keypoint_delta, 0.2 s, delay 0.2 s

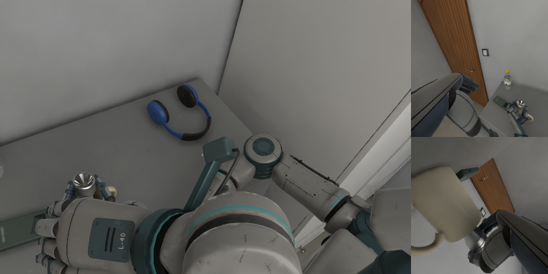R -149 680 409, -41 -37 84, -90 -2 -45, 34, tips 16 20 122, 24 68 123, 7 70 122, -8 29 64, -17 31 56. L -55 396 191, -8 89 44, 100 8 2, 93, tips 15 10 122, 21 -103 119, 4 -105 123, -13 -106 119, -28 -102 98. Camera 1781, 13 76 64, 99 -17 0

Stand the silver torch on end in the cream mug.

R500502500516500507485500492t500490499i501512500m500512500r500500503l500500502 L500500500
